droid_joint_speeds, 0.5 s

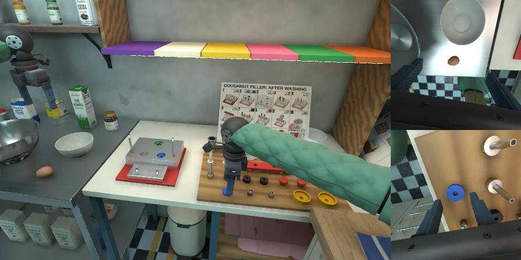R joints 87 52 -92 111 86 -86 -42, 729 -236 50, 0 0 -100, 98 19 0, 48. L joints 94 71 -75 111 -83 106 -139, 674 458 270, 0 0 -100, 0 -100 0, 110. Torso joints 627. Base. Camera 202 -290 551, 83 28 -49, 32 -95 1

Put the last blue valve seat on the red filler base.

[-0.04, -0.01, -0.01, -0.01, -0.04, 0.03, 0.00, 0.56, 0.00, 0.00, 0.00, 0.00, 0.00, 0.00, 0.00, 0.00, 0.000, 0.000, 0.000, 0.000]
